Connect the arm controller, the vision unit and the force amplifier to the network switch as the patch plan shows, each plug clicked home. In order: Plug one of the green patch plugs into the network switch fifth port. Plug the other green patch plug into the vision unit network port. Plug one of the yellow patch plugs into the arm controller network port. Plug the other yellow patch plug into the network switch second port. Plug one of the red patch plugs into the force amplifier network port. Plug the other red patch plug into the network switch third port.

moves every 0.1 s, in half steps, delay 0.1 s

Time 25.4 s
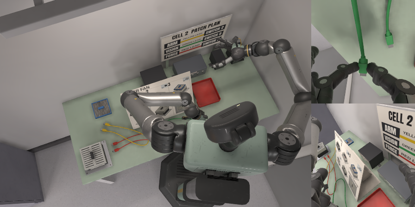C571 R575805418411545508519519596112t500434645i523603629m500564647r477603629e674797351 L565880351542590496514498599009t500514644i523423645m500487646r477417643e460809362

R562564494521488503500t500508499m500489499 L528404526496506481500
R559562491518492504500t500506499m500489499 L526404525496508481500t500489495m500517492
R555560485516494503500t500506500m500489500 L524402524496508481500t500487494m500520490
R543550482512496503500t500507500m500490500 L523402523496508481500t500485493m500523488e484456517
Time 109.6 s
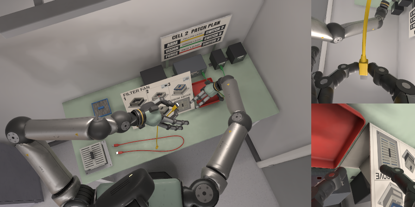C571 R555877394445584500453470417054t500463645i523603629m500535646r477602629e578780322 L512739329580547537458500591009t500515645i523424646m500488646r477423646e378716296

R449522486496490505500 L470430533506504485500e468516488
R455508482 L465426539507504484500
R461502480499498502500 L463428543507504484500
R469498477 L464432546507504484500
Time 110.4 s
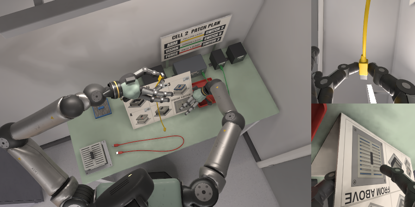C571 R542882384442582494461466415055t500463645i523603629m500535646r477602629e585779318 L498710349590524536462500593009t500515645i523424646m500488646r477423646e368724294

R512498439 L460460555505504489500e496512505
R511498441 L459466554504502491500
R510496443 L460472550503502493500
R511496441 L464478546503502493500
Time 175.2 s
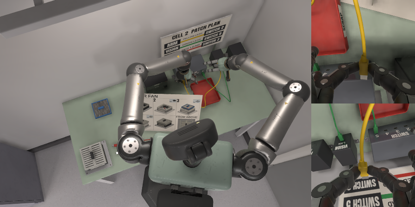C571 R584848429487589543403496478008t500487645i523578645m500513646r477587641e634749346 L531875413506600501401506487009t500515644i523423645m500488646r477422646e466771377

R434530482499494502500e464518526 L420554473502492496500
R436530482500494500500e463520525 L423546472503492497500
R438528481499496502500e463520523 L430538475505492498500
R441528480499496502500 L434532477505494498500
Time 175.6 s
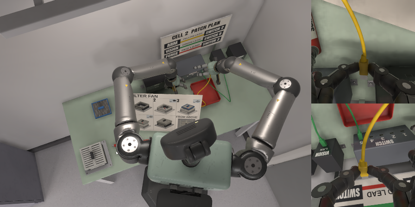C571 R569855426485590541404495474008t500487645i523578645m500513646r477587641e627753351 L514887408508600504402509480009t500515644i523423645m500488646r477422646e449776374

R441530480499494502500 L435526480505496498500
R441528480501494503500 L438524481507496499500
R449524482501494503500 L446520483e459504484
R463516486 L460512487504498500500
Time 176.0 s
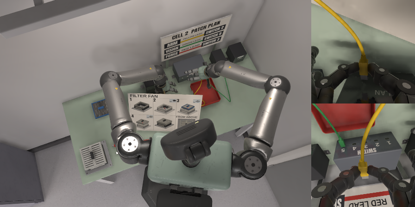C571 R556861422482590540405494470008t500487645i523578645m500513646r477587641e621758354 L500893404509599508403511477009t500515644i523423645m500488646r477422646e437778370

R480508491500498500500 L479504493
L493500495
hold
hold
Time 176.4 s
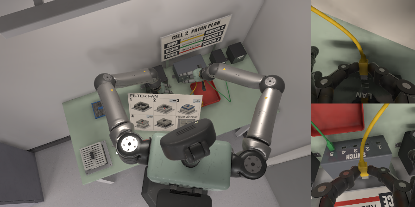C571 R552863421481590540405494469008t500487645i523578645m500513646r477587641e619759355 L496894403509599510403511477009t500515644i523423645m500488646r477422646e434778369

hold
hold
R502498496
R503498497 L503498497
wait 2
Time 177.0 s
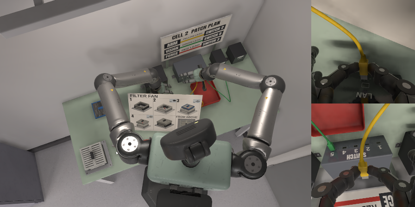C571 R553863421481590540405494469008t500487645i523578645m500513646r477587641e619759355 L496894403509599510403511477009t500515644i523423645m500488646r477422646e434778369

hold
hold
L494498504504500502500
L489500510505500502500
L490500513
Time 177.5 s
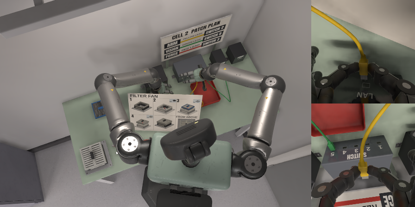C571 R553863421481590540405494469008t500487645i523578645m500513646r477587641e619759355 L495894404508599511403511477009t500515644i523423645m500488646r477422646e434778369

L494498513502502501500
L496498514
L494498513503500499500
L495498511510498502500
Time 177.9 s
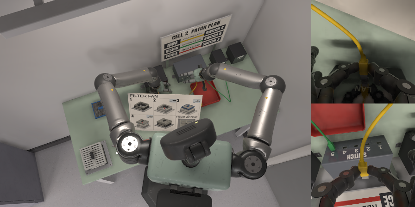C571 R553863421481590540405494469008t500487645i523578645m500513646r477587641e619759355 L494894407508599512403511478009t500515644i523423645m500488646r477422646e434778369

L496498509515498505500t500489496m500518491
L497498507514498504500t500487495m500522489
L498496505506498501500t500484493m500525486
L498496505t500482492m500528484
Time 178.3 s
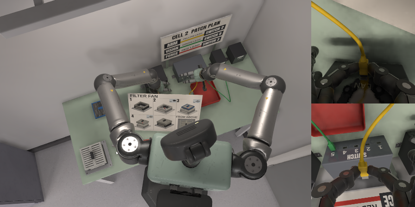C571 R553863421481590540405494469008t500487645i523578645m500513646r477587641e619759355 L493895408506598520403511478009t500515644i523423645m500489645r477422646e434778368

Lt500480490m500531481
Lt500477489m500533479
hold
Lt500478489
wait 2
L499496502t500475487m500538475
L501496498t500480491m500531482
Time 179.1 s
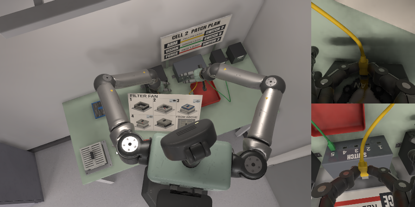C571 R553863421481590540405494469008t500487645i523578645m500513646r477587641e619759355 L493895408506598520403511478008t500515644i523423645m500489645r477422645e433778368

Lt500493497m500511495
Lt500501500m500499500
hold
Lt500501500
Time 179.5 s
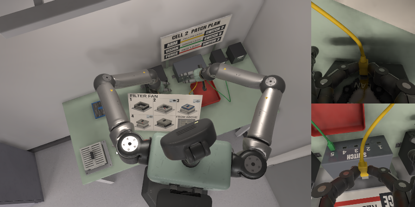C571 R553863421481590540405494469008t500487645i523578645m500513646r477587641e619759355 L493894408506598520403511478011t500516644i523423645m500487646r477422645e433778368

Lm500500499
L501498498499500502500t500501500
L504500495497500512500t500501500
L507500490494502519500
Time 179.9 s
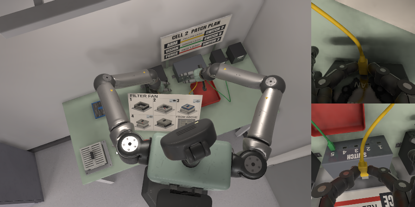C571 R553863421481590540405494469008t500487645i523578645m500513646r477587641e619759355 L493894408505598520403509478014t500517645i523423645m500485645r477422645e436778369

L507498490494502515500
hold
hold
L499498497t500499500i500475484m500499501r500475484
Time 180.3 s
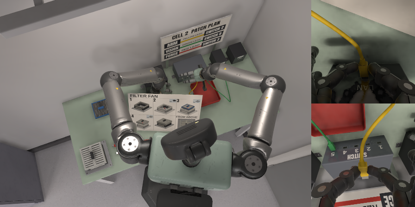C571 R553863421481590540405494469008t500487645i523578645m500513646r477587641e619759355 L494894407497599517402500479014t500518645i523423645m500486645r477422645e441778371

Lt500496500m500497501
hold
Lt500496500i500493494
Lt500496500
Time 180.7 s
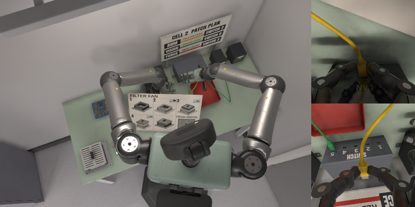C571 R553863421481590540405494469008t500487645i523578645m500513646r477587641e619759355 L494894407497599517402500479014t500515645i523399631m500483646r477399631e441778371

Lt500496499m500507498
Lt500486493i500502502m500523490r500504503
Lt500481489i500506505m500531484r500506505
Lt500481490i500506505m500528485r500506505
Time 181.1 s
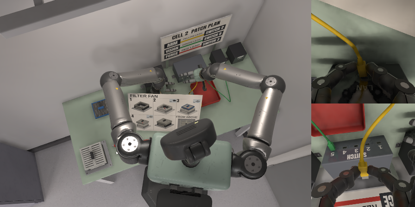C571 R553863421481590540405494469008t500487645i523578645m500513646r477587641e619759355 L494894407497599517402500479010t500513644i523399630m500485646r477400631e441778371

L499498502500498500500t500483492i500506505m500525488r500506505
L498496505t500481491i500506505m500528486r500506505
L496496514502498501500t500478489i500506505m500532483r500507505
R501498498 L492496523t500476487i500506504m500536479r500506504e511494505
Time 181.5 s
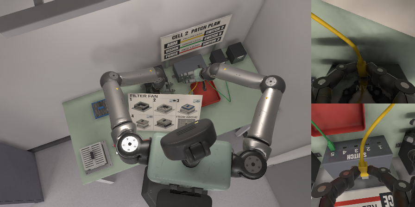C571 R553863421481590540405494469008t500487645i523578645m500513646r477587641e619759355 L494894407497599516402500478009t500512644i523406636m500486645r477407637e441778371

L489494530t500474485m500539476
L490494533t500474485r500504502
L493496525r500504503
Li500497498r500505503
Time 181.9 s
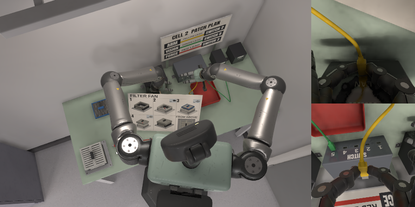C571 R553863420481590540405494469008t500487645i523578645m500513646r477587641e619759355 L493894409496599516402500479008t500512644i523415642m500487645r477412640e442778372

hold
Lm500538476r500503502
Lr500504502
hold
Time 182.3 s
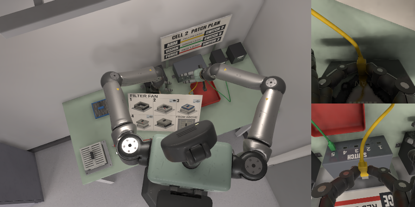C571 R553863421481590540405494469008t500487645i523578645m500513646r477587641e619759355 L493894409496599517402500480008t500512644i523415642m500487645r477411640e441777372

hold
Lm500538475r500506503
hold
L497494521r500507503
L499496506
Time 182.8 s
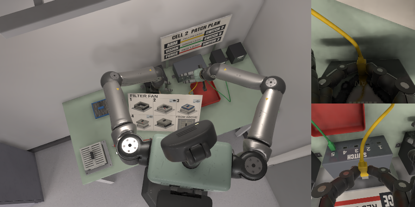C571 R553863421481590540405494469008t500487645i523578645m500513646r477587641e619759355 L493894410496598517402500480008t500512644i523415642m500487645r477415641e442777372

L502496495r500507504
L501496492
hold
L501496498
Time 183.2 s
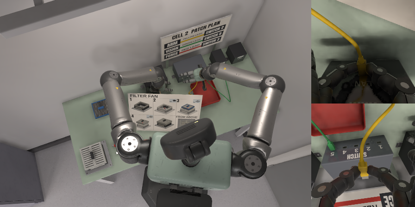C571 R553863422481590540405494469008t500487645i523578645m500513646r477587641e619759355 L493894409496598518402500479008t500512644i523414642m500487645r477415642e441777372

L498496504t500479489i500498498m500530483r500505502
Lt500493497i500499499m500511496r500502501
Lt500501500i500499500m500500501r500499500
Lm500499500r500499500
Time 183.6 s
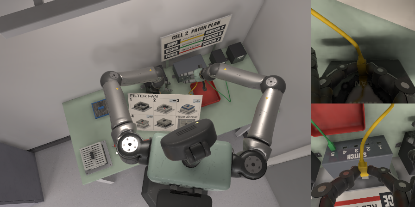C571 R553863421481590540405494469008t500487645i523578645m500513646r477587641e619758355 L493894409496598518402500479010t500514644i523417644m500486646r477414641e441777372

hold
Lt500500499m500500499
Lt500503500i500498499m500498500r500499499
Lm500498500
L497494501i500498499
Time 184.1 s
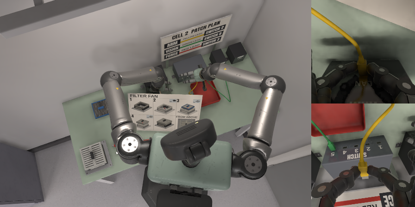C571 R553863421481590540405494469008t500487645i523578645m500513646r477587641e619759355 L493894409496598517402500479015t500516644i523413641m500483646r477413641e441778372

L502480496m500500499
L507464490498496499500m500501500
L517452486496492505500
L530446487492490508500i500497498r500497499
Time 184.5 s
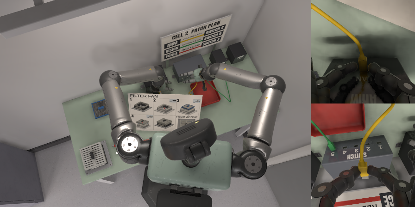C571 R553863421481590540405494469008t500487645i523578645m500513646r477587641e619759355 L494889408496599516403500477017t500517644i523412641m500483646r477412640e441774372

L538440493489492506500t500502500i500493495m500499500r500492494e551470518
L535432505489496504500i500491493r500490493
L515430524495508491500i500494495m500499501r500491493
R500502496 L490432537501518478500m500499501r500493494
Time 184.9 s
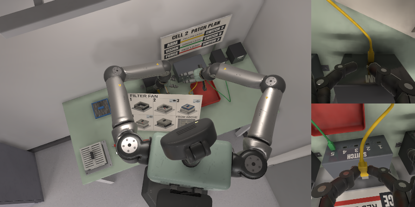C571 R553863421481590540405494469008t500487645i523578645m500513646r477587641e619758355 L501876409492599510404495473018t500519644i523407637m500483646r477404634e445767374

R491514491499500497500 L465426539510522478500i500491492r500496496
R487532485496498494500 L450418533516520483500i500489491r500497497
R486550478492498492500 L440416517522514495500e418454457
R486560478492500492500e456534515 L435416504529508504500t500501501
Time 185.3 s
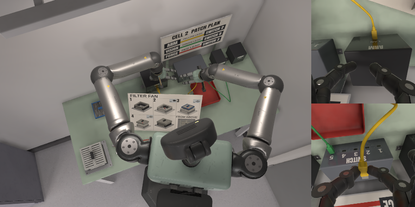C571 R551868419483591538405496469008t500487645i523578645m500513646r477587641e615762356 L493859417508598518401510488020t500519644i523402633m500482647r477399630e427758366

R488562482492500492500 L434416495532506507500i500498498
R490556493496500494500 L434416495532506507500
R493558501 L434424495529506509500
R496550509e486558498 L440430497527504508500i500499499
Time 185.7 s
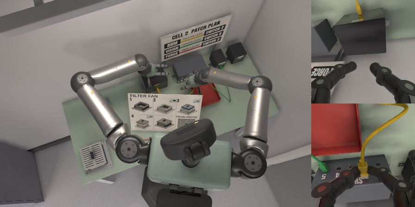C571 R549882417488593533405499469008t500487645i523578645m500513646r477587641e607770359 L478841417505592540400507496021t500520645i523398630m500482647r477398629e411751353

R498542510 L455444498522502505500
R500536509500500500500 L473460497514502504500
R500520504 L488478497508502501500
hold
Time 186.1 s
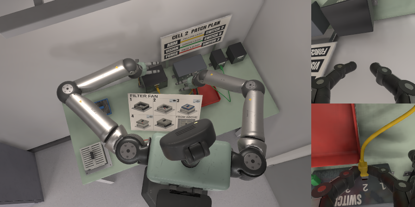C571 R548891419488594533405499469008t500487645i523578645m500513646r477587641e604778358 L469831417503585552400505499021t500520645i523397629m500482647r477398629e403750345

hold
hold
hold
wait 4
R499506517504494502500
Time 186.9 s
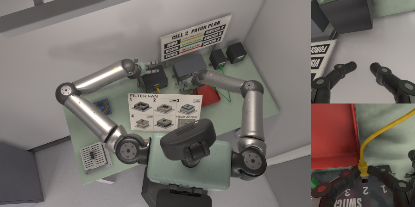C571 R548891419488594533405499469008t500487645i523578645m500513646r477587641e604778358 L469830417504585552400505499021t500520645i523397629m500482647r477398629e403751345

R497514536506490501500
R497510531
R496502518
R496500514
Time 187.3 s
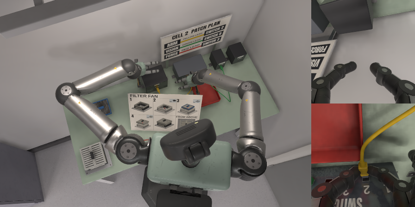C571 R547894425487593535407500464008t500487645i523578645m500513646r477587641e600781359 L469830417504585552400505499021t500520645i523397629m500482647r477398629e403751345

R495498517t500519491
R492498523
R493498525
hold
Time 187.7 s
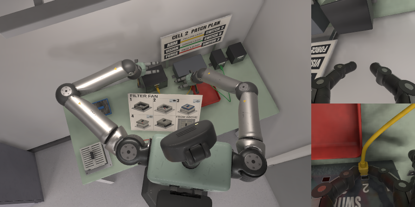C571 R546894427486593535407500464008t500487645i523578645m500513646r477587641e597782359 L469830417504585553400505499021t500520645i523397629m500482647r477398629e403751345

hold
L503498497
hold
hold
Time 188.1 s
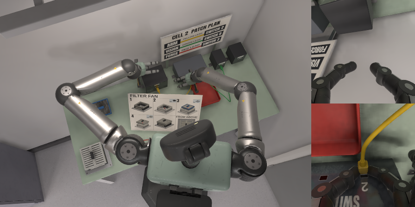C571 R545894428486593535407500464008t500487645i523578645m500512646r477588641e597782359 L469830417504585553400505499021t500520645i523397629m500482647r477398629e403751345

hold
hold
hold
hold
R503498503t500525486m500460473
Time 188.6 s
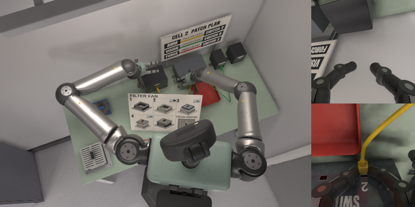C571 R545894428486593535407500464008t500487645i523578645m500512646r477588641e597782359 L469830417504585553400505499021t500520645i523397629m500482647r477398629e403751345

R501498498t500520490m500467481
R501498498t500507497m500488495r500501500
R501498498t500499500m500500501
Rm500501500
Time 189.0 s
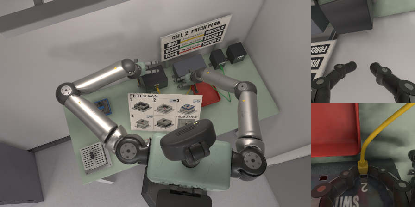C571 R545894427486593535407500464009t500486645i523578645m500513646r477587641e598782359 L469831417504585552400505499021t500520645i523397629m500482647r477398629e403751345

Rr500500501
Rt500499500m500500499r500498501
Rt500497500m500501499r500499501
Rm500501499
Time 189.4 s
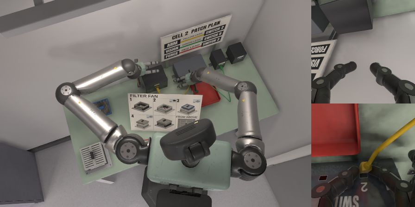C571 R545894428486593535407500464014t500484645i523578645m500516646r477587641e598782359 L469831417504585552400505499021t500520645i523397629m500482647r477398629e403751345

Rt500498499m500501499r500502499
hold
hold
R502498496496494498500
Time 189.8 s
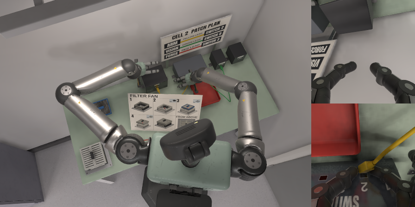C571 R545894428486593535407500464017t500482644i523578645m500517645r477588641e598782359 L469831417504585552400505499021t500520645i523397629m500482647r477398629e403751345

R502500495493486497500t500499500i500525484m500501501r500511492
R502500495491482496500t500501500i500524485m500499500r500514489e485508500
R502500495493484497500t500505499i500515490m500493498r500510492
R501500494495490498500t500510497i500496502m500486495r500501499
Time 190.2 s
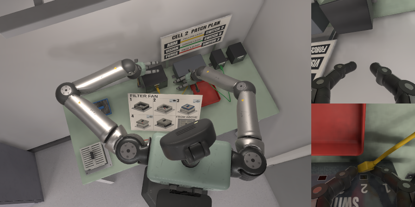C571 R545894427486595529411500455018t500482644i523599633m500517646r477597634e596782359 L469831417504585552400505499021t500520645i523397629m500482647r477398629e403751345

Rt500509497i500494505r500496503
Rt500506498i500493505m500492498r500494504
Rt500507498i500493504m500490497
Rt500516493i500494504m500477489r500501499
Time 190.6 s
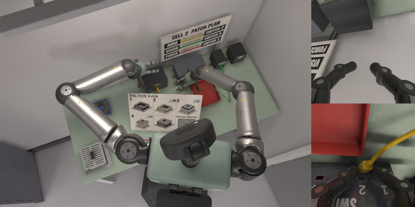C571 R545894427486595527412500453012t500485644i523592637m500514645r477590639e595782359 L469831417504585552400505499021t500520645i523397629m500482647r477398629e403751345

Rt500525487i500493504m500464478r500503498
Rt500526486i500494504m500463476r500503498
Rt500526486i500493504m500463476r500502499
R502498501500502500500i500494503
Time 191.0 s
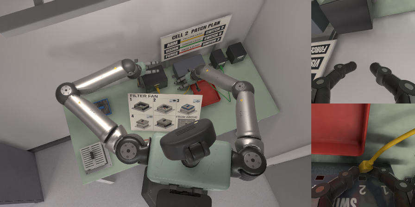C571 R545894427486595527412500453008t500487643i523584642m500513645r477589640e595782359 L469831417504585552400505499021t500520645i523397629m500482647r477398629e403751345

R499498506500504500500m500462476r500501500
R495496511i500497501
R493496516
R494496519
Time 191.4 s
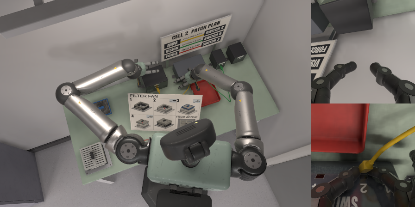C571 R545894429486595527411500454008t500487643i523579645m500513645r477589640e592783359 L469830417504585552400505499021t500520645i523397629m500482647r477398629e403751345

R492494523
R492494523504500502500
hold
hold
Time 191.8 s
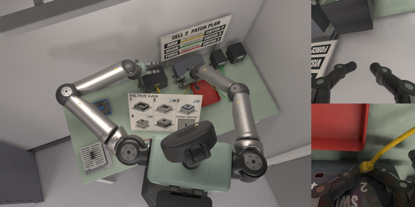C571 R545894429487596526411500454007t500488643i523578645m500513645r477589640e590784359 L470830417504585553400505499021t500520645i523397629m500482647r477398629e403751345

R497496507t500522488i500499500m500464478
R501496492505502502500t500521489m500466479
R497494481504510502500t500520490m500467481
R493490471500518500500m500468481
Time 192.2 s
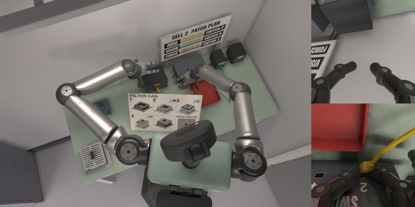C571 R544894429486595528410500456008t500488643i523577645m500513645r477588640e594783359 L469831418504585552400505499021t500520645i523397629m500482647r477398629e403751345

R489484465500522500500t500520490m500469482
R490486467500522500500t500519490
R496492481
R500498491500504500500m500470483
